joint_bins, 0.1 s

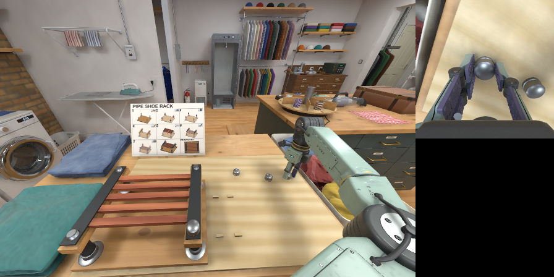R joints 92 99 -86 69 -83 97 -36, 563 -527 35, 0 0 -100, -22 97 0, 30. Torso joints 618. Base. Camera 241 -28 510, 81 -26 -52, -31 -95 0

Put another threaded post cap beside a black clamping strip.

128 129 129 129 129 129 126 1 128 128 128 128
